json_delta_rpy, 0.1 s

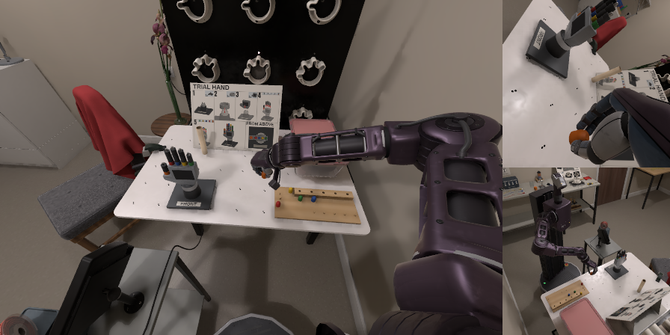R 527 -159 153, 19 -22 -96, 75 66 0, 14, tips 12 24 104, 18 49 106, 3 51 105, -10 44 102, -23 46 92. Base. Head -14 46. Camera 130 -22 614, 68 -16 -72, -24 -97 0

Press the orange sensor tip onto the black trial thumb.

{"arm": {"position": {"x": 6.5, "y": 18.0, "z": 13.6}, "rotation": {"roll": 0.0, "pitch": 0.0, "yaw": -0.4}, "grip": 0.00}}
